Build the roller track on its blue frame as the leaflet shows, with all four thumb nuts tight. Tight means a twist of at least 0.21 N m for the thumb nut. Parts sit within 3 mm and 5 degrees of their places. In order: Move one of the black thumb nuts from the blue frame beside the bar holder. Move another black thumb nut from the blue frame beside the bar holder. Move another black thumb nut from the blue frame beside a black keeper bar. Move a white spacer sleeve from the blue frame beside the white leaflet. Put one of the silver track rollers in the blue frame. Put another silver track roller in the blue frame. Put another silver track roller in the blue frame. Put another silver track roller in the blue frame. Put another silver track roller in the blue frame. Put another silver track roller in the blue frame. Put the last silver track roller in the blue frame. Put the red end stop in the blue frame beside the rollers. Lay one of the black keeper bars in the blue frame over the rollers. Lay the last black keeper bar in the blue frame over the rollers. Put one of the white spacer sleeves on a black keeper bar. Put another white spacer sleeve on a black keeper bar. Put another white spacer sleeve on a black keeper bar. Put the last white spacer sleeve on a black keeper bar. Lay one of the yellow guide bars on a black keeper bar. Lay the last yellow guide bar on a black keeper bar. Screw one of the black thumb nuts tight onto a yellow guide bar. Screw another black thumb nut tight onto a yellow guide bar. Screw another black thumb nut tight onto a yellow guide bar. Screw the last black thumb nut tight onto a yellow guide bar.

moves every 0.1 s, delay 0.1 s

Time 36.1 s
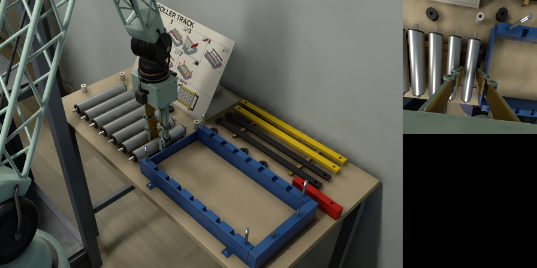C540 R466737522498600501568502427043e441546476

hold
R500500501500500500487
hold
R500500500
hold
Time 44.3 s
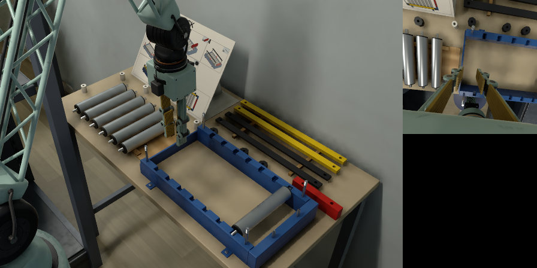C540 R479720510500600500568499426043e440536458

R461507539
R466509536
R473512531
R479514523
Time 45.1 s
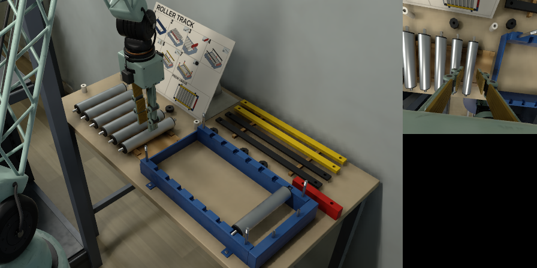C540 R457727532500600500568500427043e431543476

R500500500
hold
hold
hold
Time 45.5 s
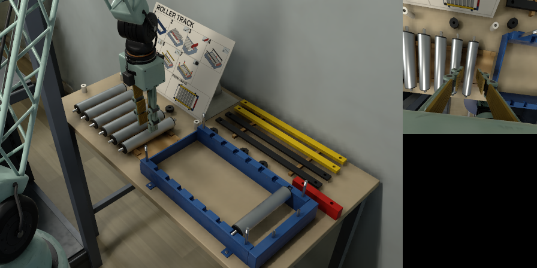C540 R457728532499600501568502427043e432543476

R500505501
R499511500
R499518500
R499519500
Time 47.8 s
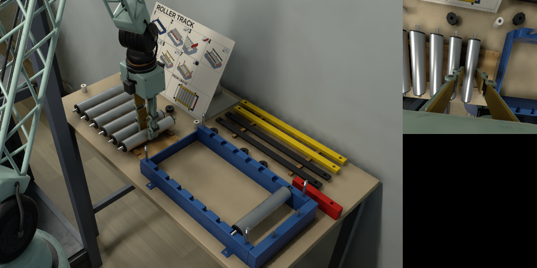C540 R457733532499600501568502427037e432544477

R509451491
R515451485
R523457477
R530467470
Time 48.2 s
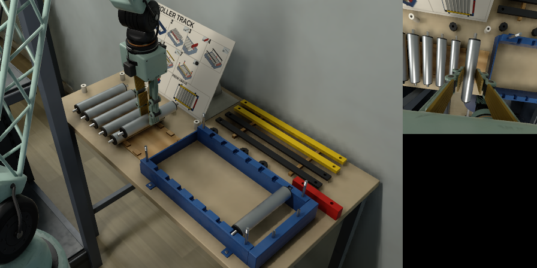C540 R461713528499600502568502427037e429534460

R535478464
R538487461
R539496459
R540501459
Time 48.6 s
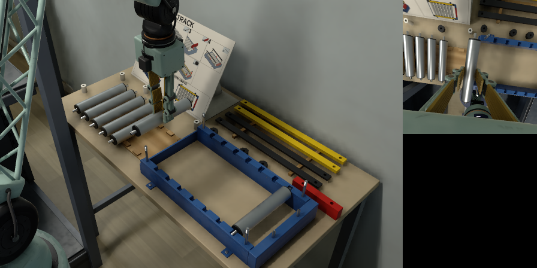C540 R474705515497600503568504427037e432530450

R540505459
R540507459
R540507460
R540507460
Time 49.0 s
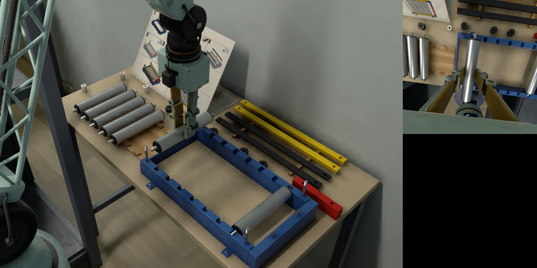C540 R492707496497600503568504427037e443530441

R540508460
R540509459
R540508459
R539508459
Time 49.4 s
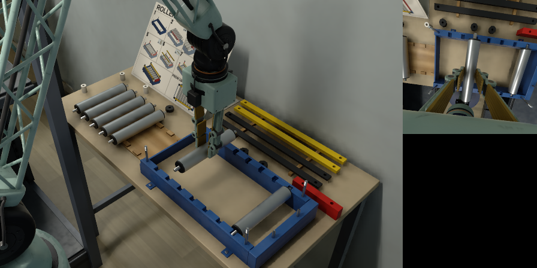C540 R508711480497600503568504427037e454532435

R539509459
R539510460
R536511464
R531514469
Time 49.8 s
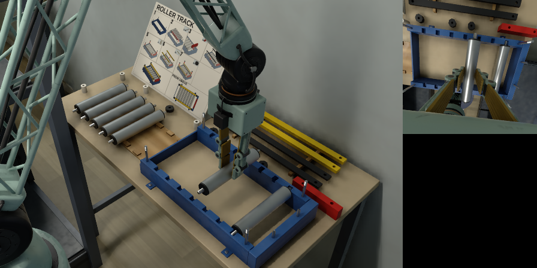C540 R522714465497600503568504427037e462534429

R522517478
R514518486
R507516494
R502511498
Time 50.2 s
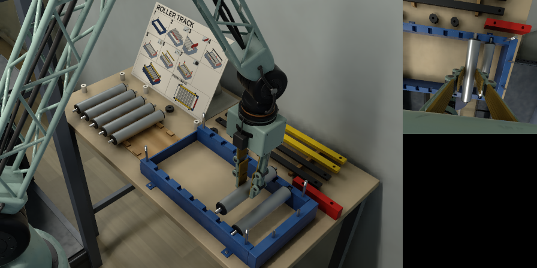C540 R532721455498600502568503427037e472539427

R500506500
hold
hold
hold
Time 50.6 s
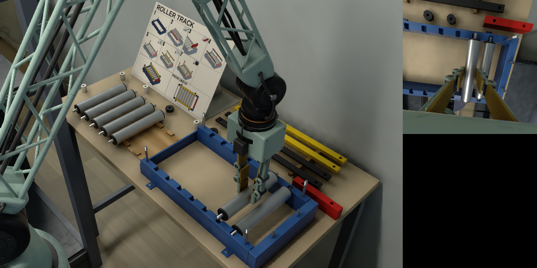C540 R532724455499600501568502427037e474540428

hold
R500505501
R500512502
R501514502
R500510500
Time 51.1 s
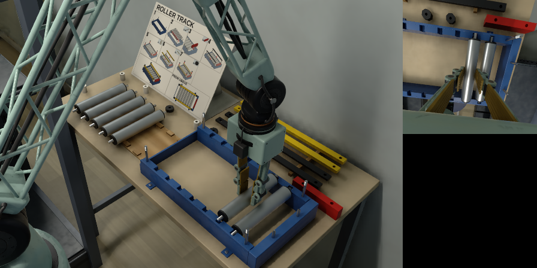C540 R533728455499600501568502427037e476542429

hold
R500501500
hold
hold
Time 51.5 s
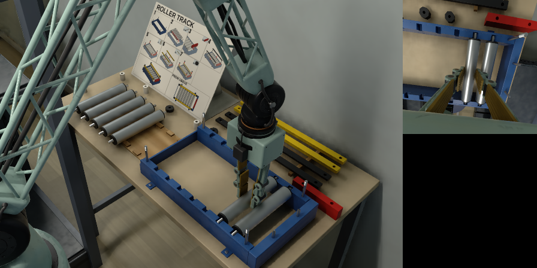C540 R533730455499600501568502427037e478543430

R499500500500500500515
R499500500500500500504
hold
hold
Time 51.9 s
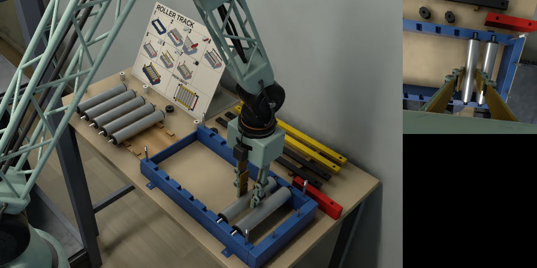C540 R532730455499600501568502427041e478543430

hold
hold
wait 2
R500493500
R500485500500500500505
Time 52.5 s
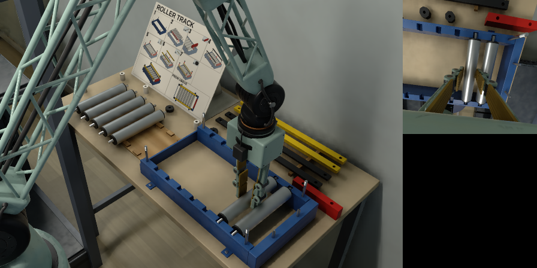C540 R532729455499600501568502427041e477543430

R498477501
R496475504
R486478514500500500497
R475484525
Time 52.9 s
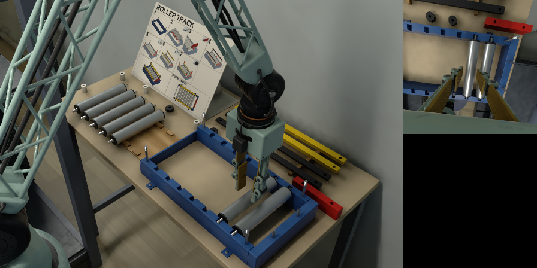C540 R531720456499600501568501427046e469537428

R466491535
R462495539500500501500
R460498541
R458500541
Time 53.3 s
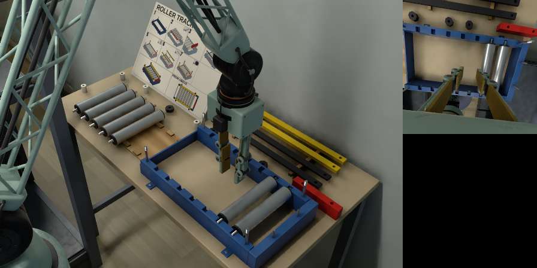C540 R517716471500600500568500427043e458534436

R459502540
R460503541
R461503542
R461503542
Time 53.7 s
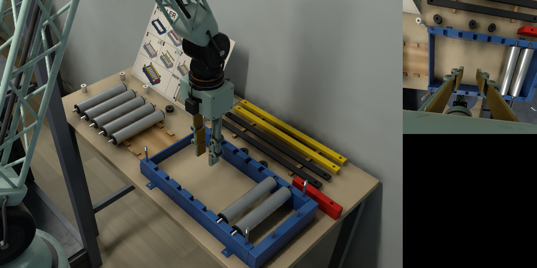C540 R502717486500600500568499427043e451534443

R461502542
R460502541
R458503541
R459505540
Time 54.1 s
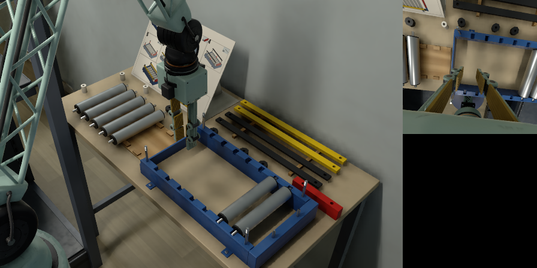C540 R484718505500600499568499427043e441535456

R459505540
R460504541
R460504541
R461506541
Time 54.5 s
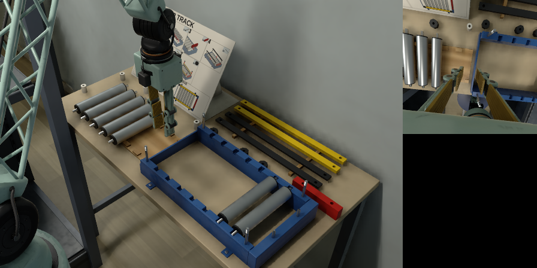C540 R469719520500600499568499426043e435537463

R463508539
R465508537
R471511529
R477513523
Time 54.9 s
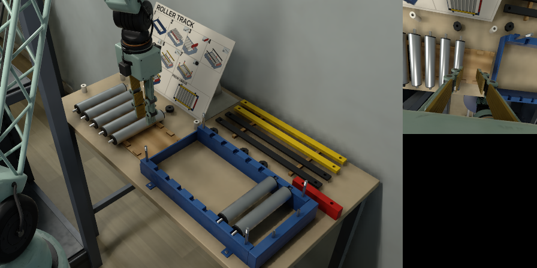C540 R452722538500600499568499427043e426542476

R486514513
R494512506
R499507501
hold
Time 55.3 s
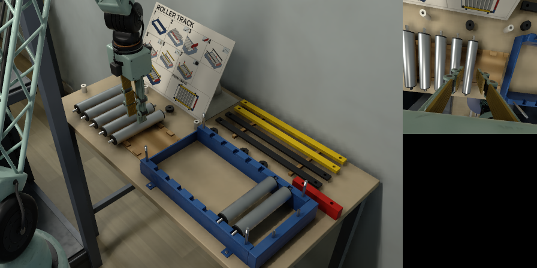C540 R447727542499600500568500427043e425545481

R500500500
hold
hold
hold
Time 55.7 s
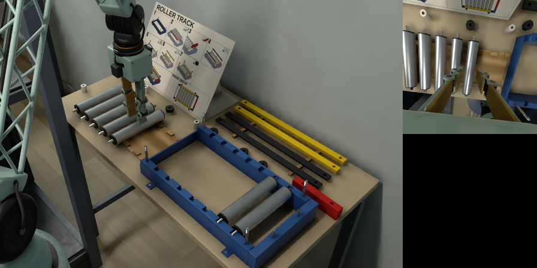C540 R447727542499600501568502427043e425544480

R500507500
R500513501
R500518501
R500518501
